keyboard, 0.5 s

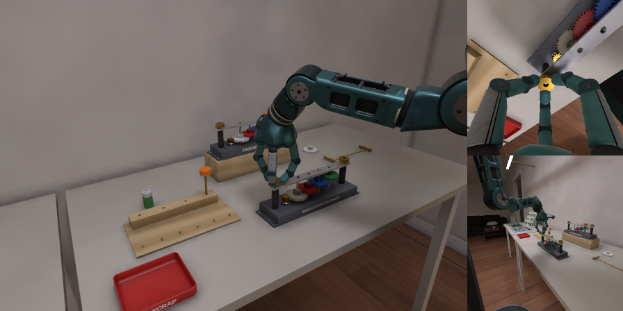R 88 349 653, 0 100 0, 70 0 -72, 20, tips 0 -18 151, 17 10 152, -14 8 151. Base. Camera 1257, -1 40 92, 100 3 0

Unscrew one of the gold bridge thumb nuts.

> z7 thumb 0 -18 7 index 25 13 12 middle -22 11 12
